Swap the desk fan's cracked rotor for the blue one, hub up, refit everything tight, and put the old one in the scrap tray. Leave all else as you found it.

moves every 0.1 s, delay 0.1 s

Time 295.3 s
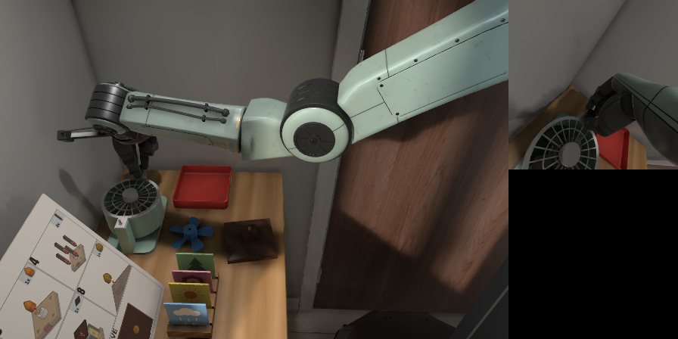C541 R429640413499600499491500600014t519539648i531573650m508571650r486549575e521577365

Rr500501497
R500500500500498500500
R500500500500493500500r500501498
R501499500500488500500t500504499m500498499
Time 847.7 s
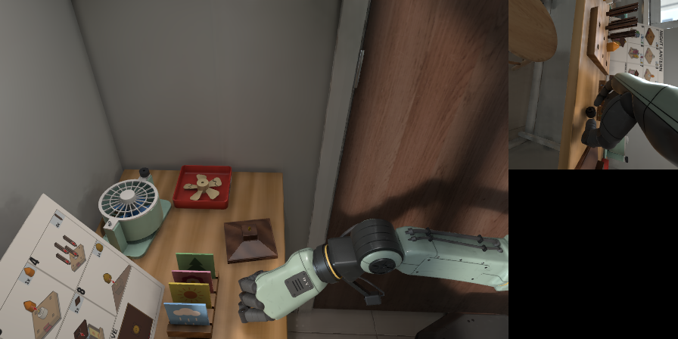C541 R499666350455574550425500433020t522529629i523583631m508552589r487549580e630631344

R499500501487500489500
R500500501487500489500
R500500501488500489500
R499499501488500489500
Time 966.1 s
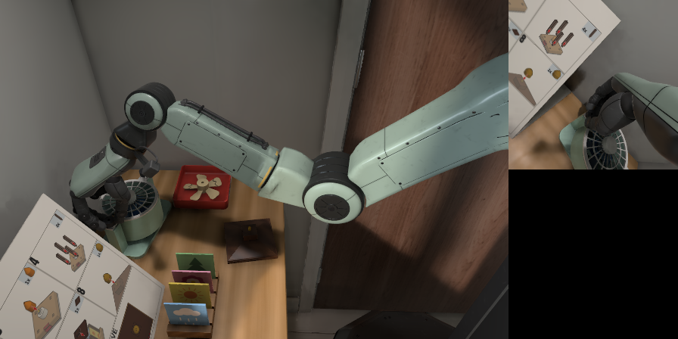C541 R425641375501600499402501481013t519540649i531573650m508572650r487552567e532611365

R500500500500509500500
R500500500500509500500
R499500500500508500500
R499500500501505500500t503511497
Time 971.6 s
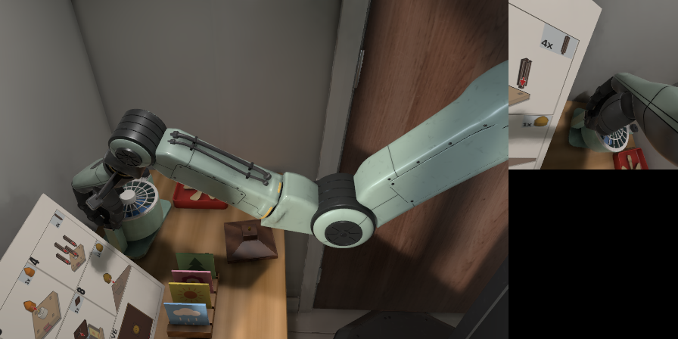C541 R425641374500600499414501551013t519540649i531573650m508572650r487552567e533614354

R500500500500509500500
R500500500500509500500
R499500500500509500500
R499499500500509500500
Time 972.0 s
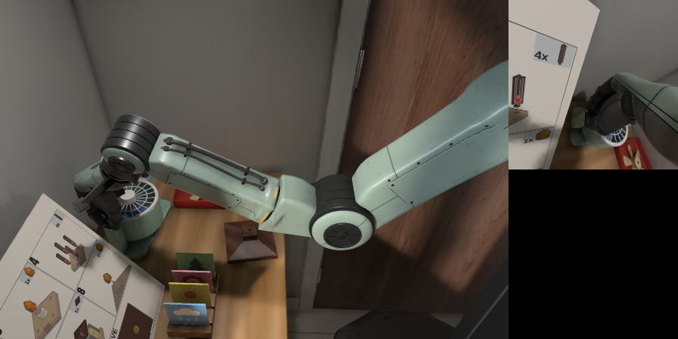C541 R425641374500600499422500563013t519540649i531573650m508572650r487552567e532613352

R500499500500508500500
R500500500500505500500
hold
hold
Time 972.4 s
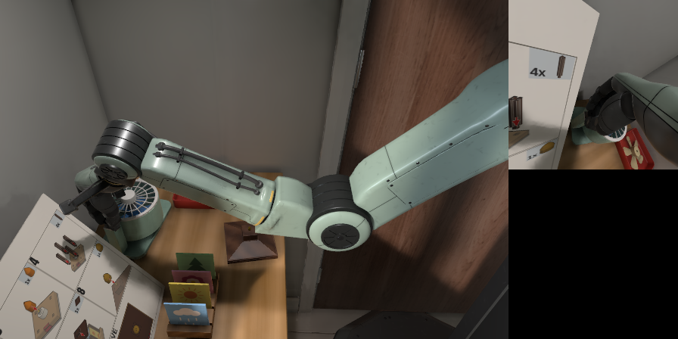C541 R425641374499600499430501571013t519540649i531573650m509572650r487552567e530612351

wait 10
Rt502509498i500497499m499496498
Rt501503499i500499499m500499499
Rt500499500i500501500m500501500
hold
Rt500499500i500501500m500501500
Ri500501500m500501500
Rt500498500i500503500m500503500
Rt501494500i500506500m500507500r500499503
Rm500505500r500498506
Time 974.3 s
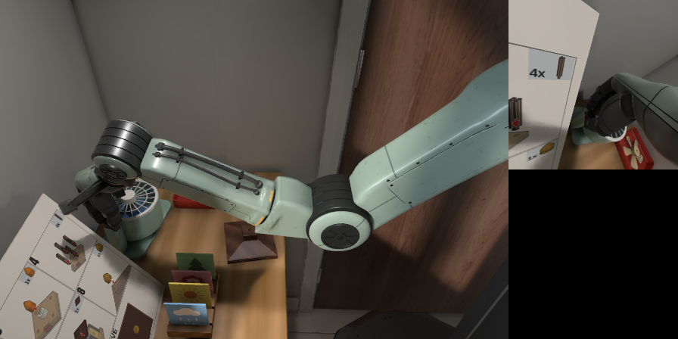C541 R425641374499600499430501571018t519538649i531575650m508574650r487552567e530611351

Rt500497500i500503501r500499506
Ri500500501r500499507
Ri500499500r500499506
Rr500498505
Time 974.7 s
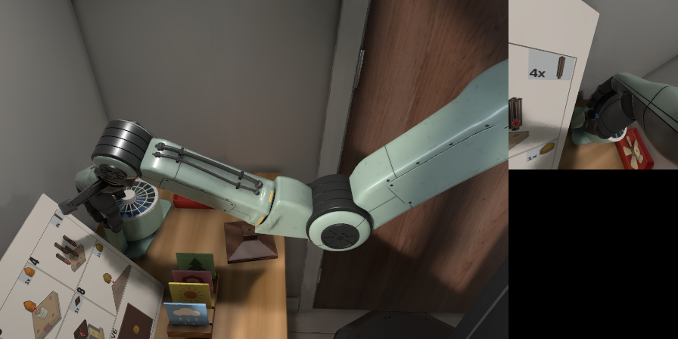C541 R425641374499600499430501571028t519533649i531580650m508579650r487550574e530611351

Rr500499503
hold
R500500500500499500500
R500500500500493500500
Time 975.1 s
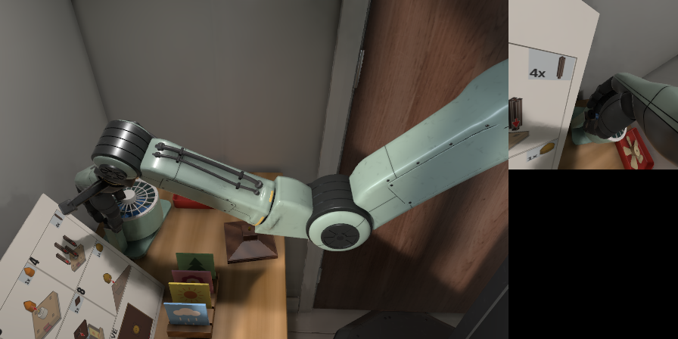C541 R425641374499600499430501571027t519533649i531579650m508579650r487548579e530611351

R500500501500485500500
R501500501500477500500
R500500500500471500500
R500500501500468500500
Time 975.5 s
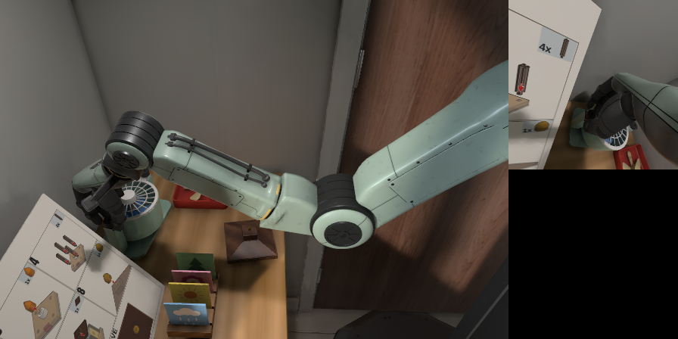C541 R425641374500600499413501549027t519533649i531579650m508579650r487548579e532613354

R500500501499465500500
R500499501499464500500
R500499501499464501500
R500499501499466501500
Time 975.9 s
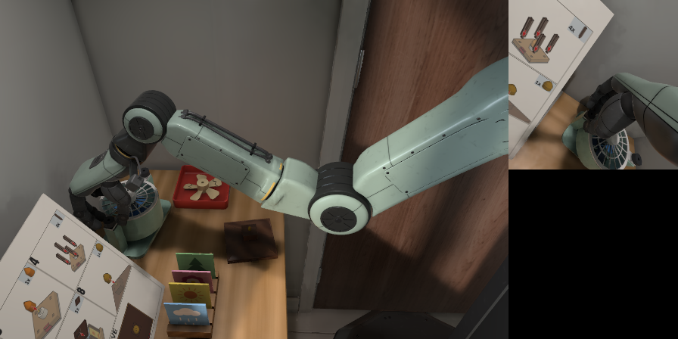C541 R425641374501600500400501498027t519533649i531579650m508579650r487548579e533613361

R500499501499469500500
R500500500499474500500
R500499500499479500500
R500499500500488500500
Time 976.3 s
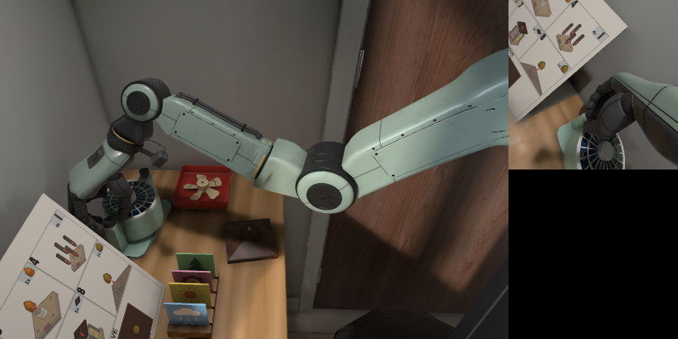C541 R425641375501600499411500455027t519533649i531579650m508579650r487548579e529608368

hold
hold
hold
Rt500504500i500497500m500496500
R500501500t500506500i500495500m500495500
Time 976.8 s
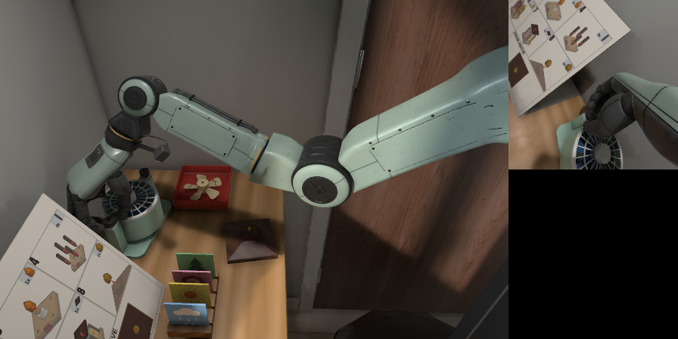C541 R425640375501600500414500449027t519533649i531579650m508579650r487548579e527605369

Rt500506500m500494500
Rt500506500i500495500m500494500
Rt500505500i500495500m500494500
Rt500502499i499499500m500499499
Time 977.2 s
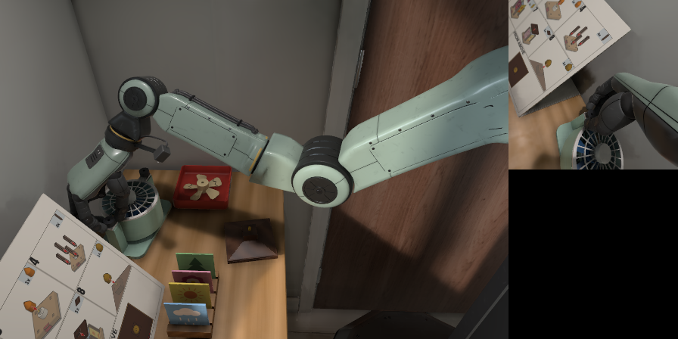C541 R425641375501600500414500450015t519539649i531574650m508573651r487548579e527605369

Rt501506498i499498499m500498498r500500499
Rt501510496i499497498m499496497r500500496
Rt501511497i499495498
Rm500495498r500500496
Rr500500497
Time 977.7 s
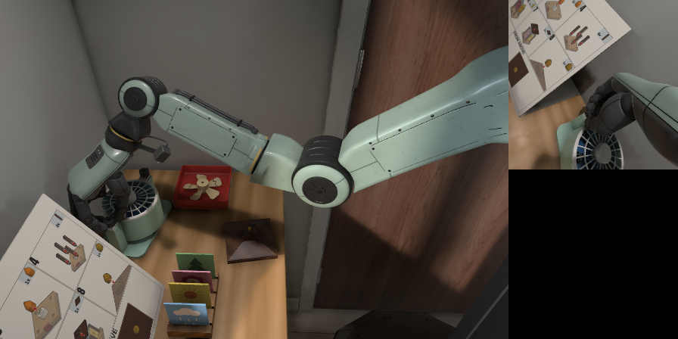C541 R425641375501600500414500450014t519540648i531574650m508572650r487549576e527606369

Rr500500497
Rr500501497
hold
Rr500501497
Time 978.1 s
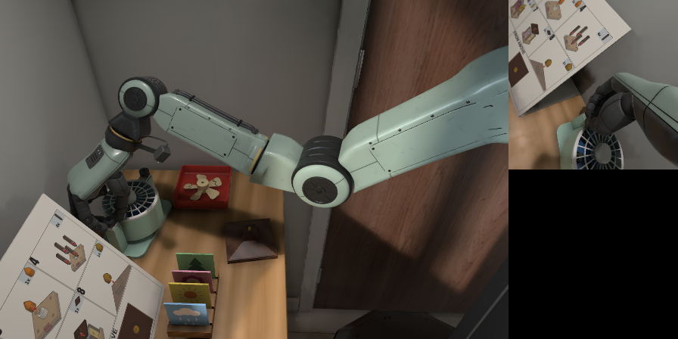C541 R425641375501600500414500449014t519540649i531574650m508572650r487549572e527606369

hold
Rr500501497
R500499500500501499500
R500499500500504499500
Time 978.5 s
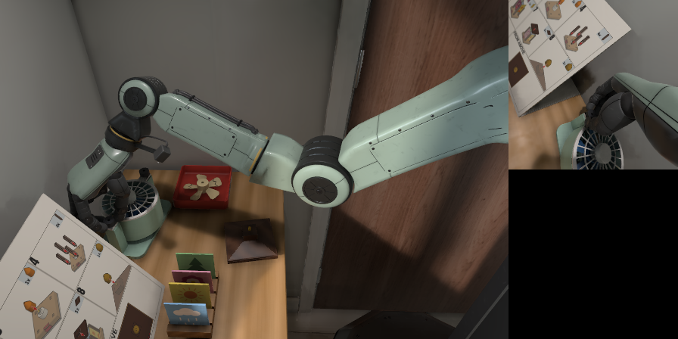C541 R425641375501600500414500450014t519540649i531574650m509572650r487550569e527606369

R500500499500507500500r500501499
R500499499500508501500
R500499500500508500500
R500500500500507500500
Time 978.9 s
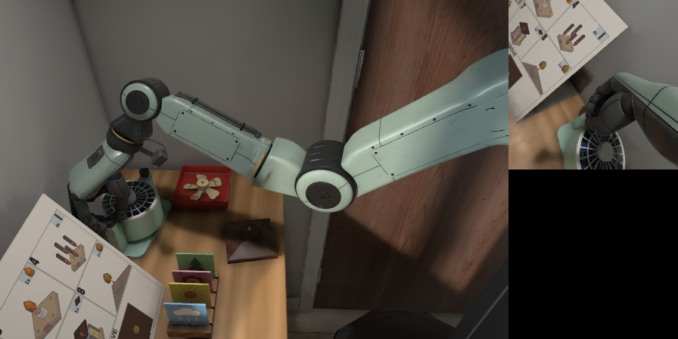C541 R425641375501600499409501459014t519540649i531574650m509572650r487551567e529607368

R500500499500507500500
R500499499500508500500
R500499500500508500500
R500500500500507500500
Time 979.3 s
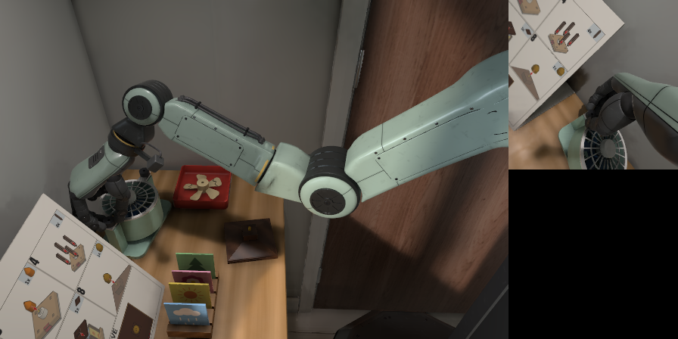C541 R425641375501600499405501470014t518540649i531573650m509572650r487551567e530609367

R500500500500507500500
R500499500500508500500
R500499500500506500500t503511497m499495498
hold
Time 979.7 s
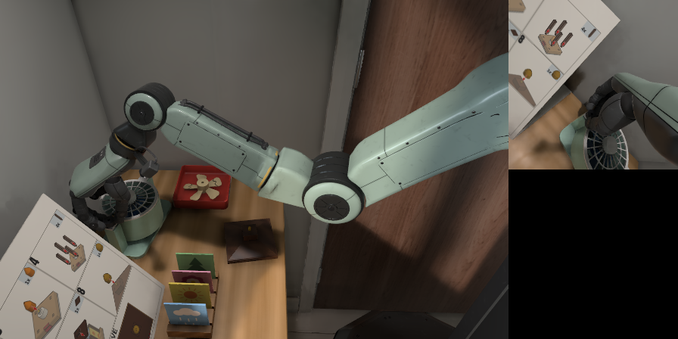C541 R425641375501600498402501481014t518540649i531573650m509572650r487551567e531611365

hold
hold
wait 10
R500500500500503500500
R500500500500506500500t504511497
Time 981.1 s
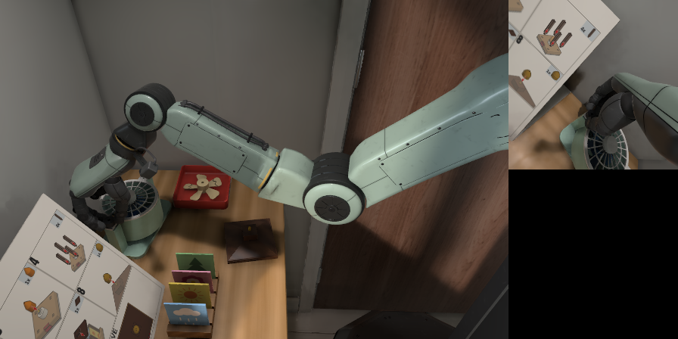C541 R425641375501600498402501482014t518540649i531573650m508572650r487551567e532611365

R500499499501508500500
R500499499501508500500
R500500500500508500500
R500500500500508500500
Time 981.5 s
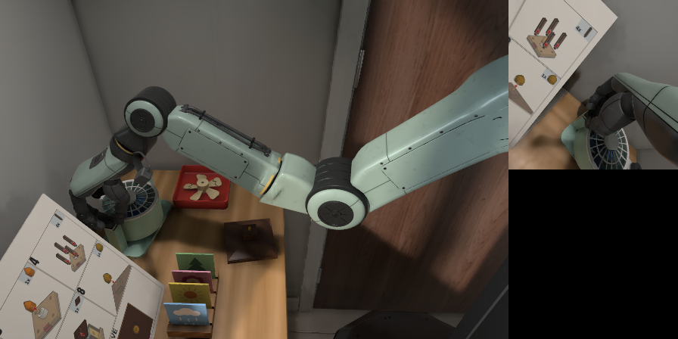C541 R425641374501600499400501493014t519540649i531573650m508572650r487551567e533612363

R500499499500508500500
R499499499500508500500
R499500500500506500500
hold
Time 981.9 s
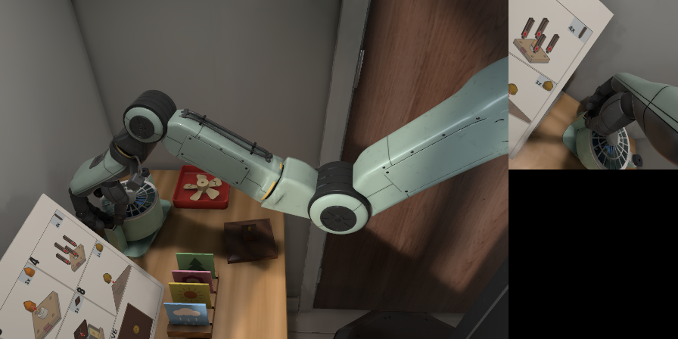C541 R425641374501600499400501505014t519540649i531573650m508572650r487551567e533613361

hold
hold
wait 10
R500499499500503500500
R500499499500506500500
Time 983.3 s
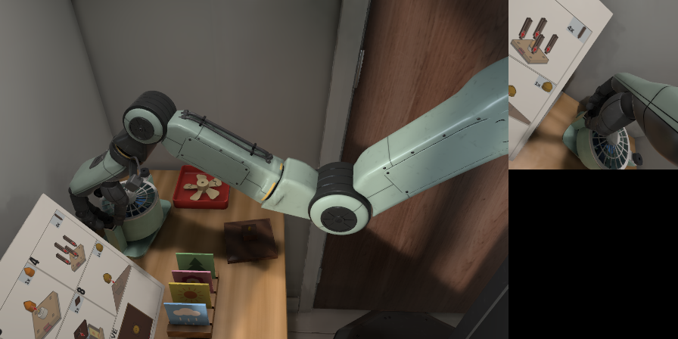C541 R425641374501600499400501507014t519540649i531573650m508572650r487551567e533613361

R500500500500508500500
R500500499500508500500
R500499499501508500500
R500499500500507500500
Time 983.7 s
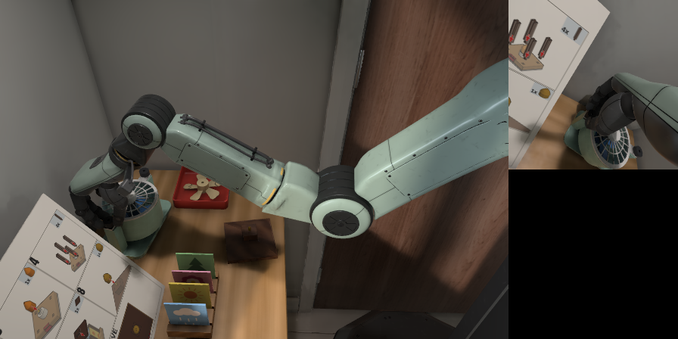C541 R425641374501600498402501518014t518540649i531573650m508572650r487551567e534614359

R500500500500507500500
R500500500500507500500
R500499499500505500500
hold
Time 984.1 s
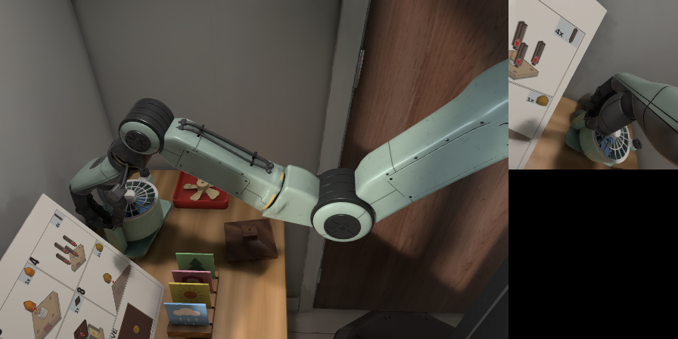C541 R425641374500600498404501528014t518540649i531573650m508572650r487551567e534614358

hold
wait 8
Rt506511497
hold
hold
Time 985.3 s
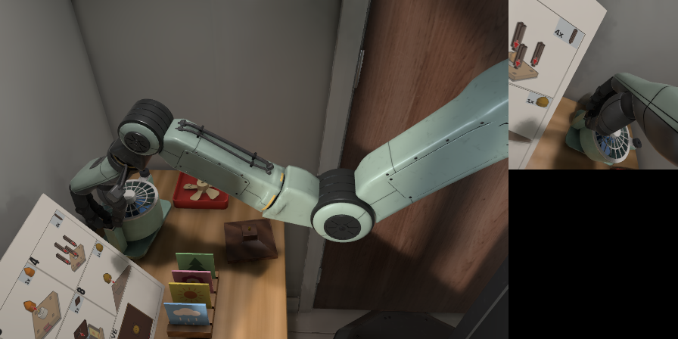C541 R425641374500600498404501528014t518540649i531573650m508572650r487551567e534614358

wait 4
Rt505510498
Rt502504499i500498499m500498499
Rt500499500i500501500m500501500
R500500500
Ri500501500m500501500
Rt501500500i500501500m500501500
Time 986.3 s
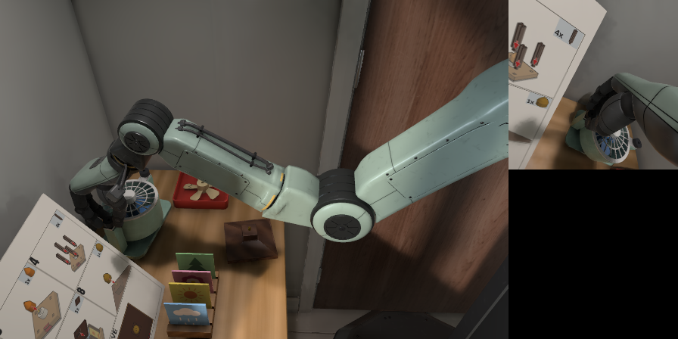C541 R425641374500600498404501528017t518538649i531574650m508574650r487551567e534614358

Rt501498500i500502500m500502500
Rt501493500i500506500m500505500r500499502
Rm500505500r500498506
Rt501496500i500503500m500504500r500499506
Rr500499507
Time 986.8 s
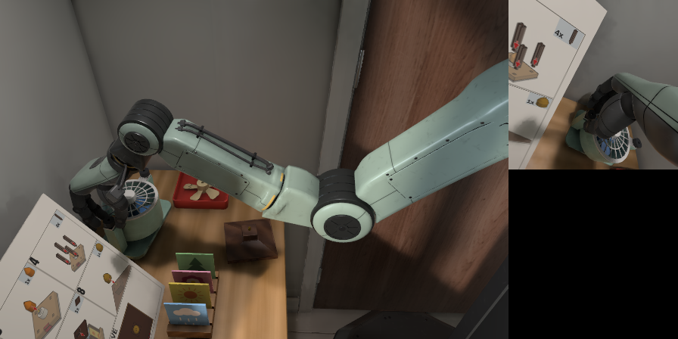C541 R425641374500600498404501529028t519532649i531580650m508579650r487550571e534614358

Rr500499506
Rr500499505
hold
hold
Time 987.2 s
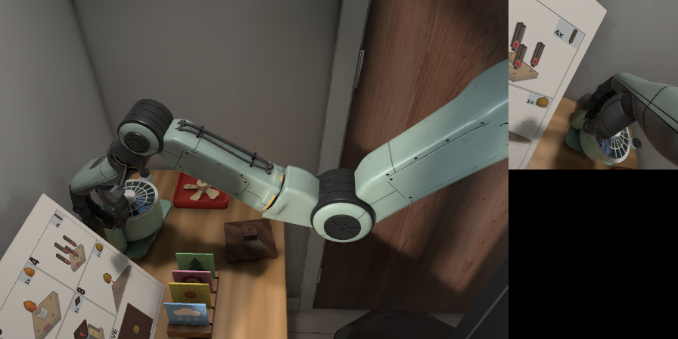C541 R425641374500600498404501529029t519532649i531580650m508580650r487549579e534614358

R501494500r500500501
R501488501
R500484501
R500482500
R501479500
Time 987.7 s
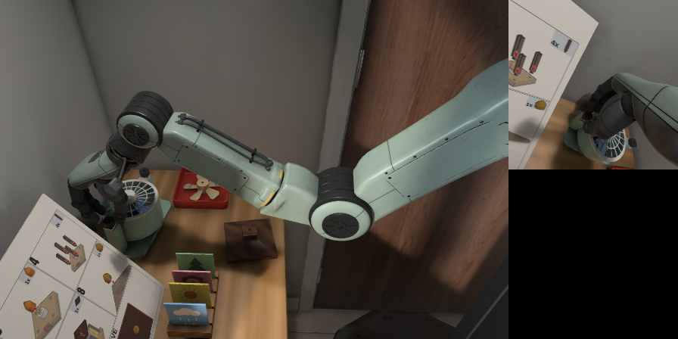C541 R425636374500600498404501529029t519532649i531580650m508580650r487549580e533613358

R504477500
R512479504
R521484508t500499500i500502500m500502500
R528491510t500495500i500505500m500505500
